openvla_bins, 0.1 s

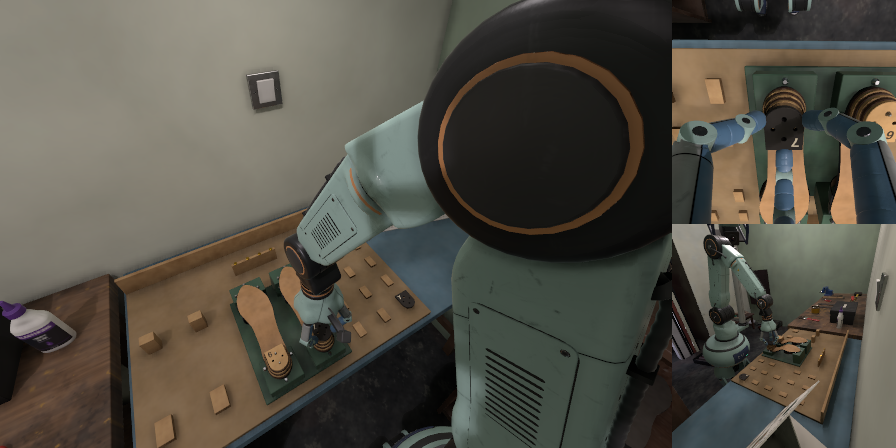R -33 224 607, 0 74 67, -100 2 -2, 38, tips 0 -28 146, 24 14 146, -22 13 146. Base. Camera 676, 0 -73 -68

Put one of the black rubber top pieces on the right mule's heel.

128 129 129 128 128 128 42 128 128 128 128 128 128 128 128 128 128 128 128
